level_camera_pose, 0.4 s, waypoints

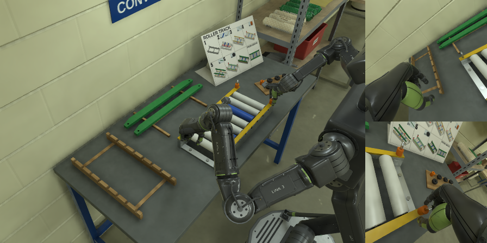R 466 1067 1255, 0 100 0, -1 0 100, 19, tips 15 23 124, 15 70 126, 6 43 69, -10 41 60, -22 40 55. L 36 884 807, 0 100 0, 87 0 -49, 17, tips 15 -24 125, 15 -69 126, 6 -43 74, -10 -40 66, -21 -39 60. Base. Camera 1156, 0 70 72, 100 0 0
R617767564500600500499500600019t500500500i500500500m500500500r500500500l500500500 L509721452500600500587500451017t500500500i500500500m500500500r500500500l500500500 B500500500

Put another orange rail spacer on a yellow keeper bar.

R617754565500600500497500600020m499500509r500500503l501499504
